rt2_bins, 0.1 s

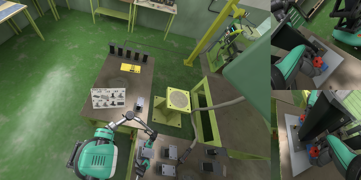R 566 39 65, 0 -1 -100, 71 70 -1, 35, tips 15 12 125, 15 80 125, 7 44 68, -10 41 60, -22 40 55. L 571 212 66, 0 1 -100, 31 95 1, 35, tips 15 -12 124, 15 -80 125, 6 -44 68, -10 -41 61, -22 -40 55. Base. Camera 278 17 1475, 3 54 -84, 98 16 14

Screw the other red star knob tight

0 128 128 128 128 128 163 160 128 128 128 128 128 128 128 128 129 128 128 129 128 128 128 128 128 128 128 128 164 162 128 128 128 128 128 128 128 128 129 128 128 128 128 128 128 128 128 128
